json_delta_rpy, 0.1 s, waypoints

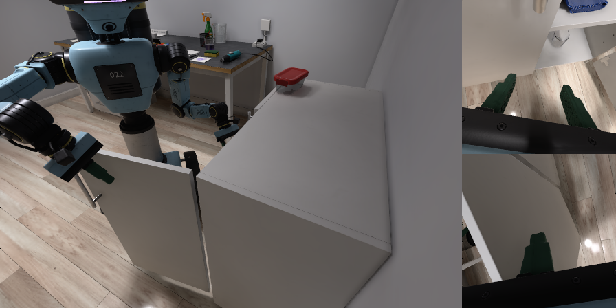R 541 -22 756, 0 45 -90, 63 -69 -34, 0. L 239 428 526, 55 21 -81, 37 -93 1, 66. Camera 1031 169 1155, -76 23 -61, 29 96 -1

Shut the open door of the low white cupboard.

{"right": {"position": {"x": -41.9, "y": 33.8, "z": 0.0}, "rotation": {"roll": 0.0, "pitch": -0.1, "yaw": -0.1}}, "left": {"position": {"x": -0.3, "y": -0.4, "z": 0.3}, "rotation": {"roll": 0.2, "pitch": -0.3, "yaw": 0.1}}}
